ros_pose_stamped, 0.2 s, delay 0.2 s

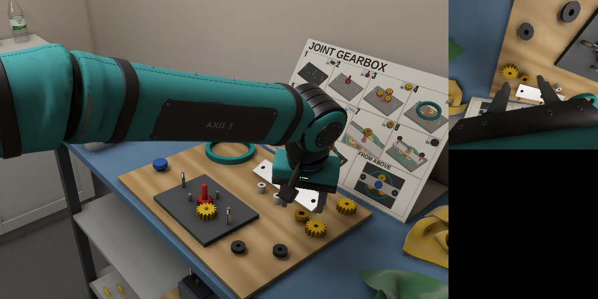R 581 -148 82, 28 11 -95, -35 94 1, 55. Camera -35 -408 591, 70 50 -51, 58 -81 -1
pose: {position: {x: 0.5806, y: -0.1477, z: 0.0823}, orientation: {x: -0.173, y: 0.973, z: 0.032, w: 0.147}}
gripper: {position: 0.0554}

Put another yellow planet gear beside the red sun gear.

pose: {position: {x: 0.5939, y: -0.1774, z: 0.0542}, orientation: {x: -0.165, y: 0.975, z: 0.027, w: 0.149}}
